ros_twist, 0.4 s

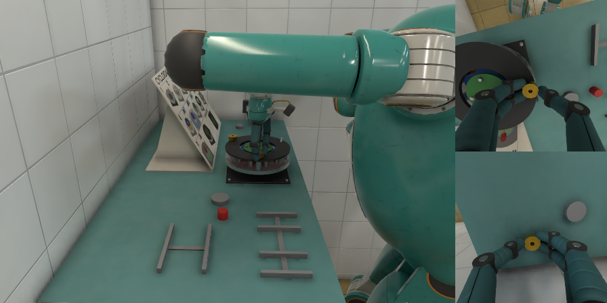R 545 -391 19, 4 2 -100, 93 37 4, 16, tips 0 -17 145, 12 16 146, -12 17 146. L 361 48 90, 0 1 -100, -17 98 0, 17, tips 0 18 145, 12 -16 146, -12 -15 146. Base. Camera 41 829 452, 43 -81 -39, -89 -46 0

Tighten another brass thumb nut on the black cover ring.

right_twist: {linear: {x: 0.000, y: 0.000, z: 0.000}, angular: {x: 0.00, y: 0.00, z: 0.00}}
right_gripper: {position: 0.001}
right_thumb: {thumb_x: 0.000, thumb_y: 0.000, thumb_z: 0.000}
right_index: {index_x: 0.000, index_y: 0.000, index_z: 0.000}
right_middle: {middle_x: 0.000, middle_y: 0.000, middle_z: 0.000}
left_twist: {linear: {x: 0.000, y: -0.001, z: 0.002}, angular: {x: -0.01, y: 0.00, z: 0.31}}
left_gripper: {position: 0.019}
left_thumb: {thumb_x: 0.000, thumb_y: 0.027, thumb_z: 0.008}
left_index: {index_x: 0.000, index_y: -0.017, index_z: 0.005}
left_middle: {middle_x: 0.000, middle_y: -0.017, middle_z: 0.004}
cmd_vel: {linear: {x: 0.000, y: 0.000}, angular: {z: 0.000}}
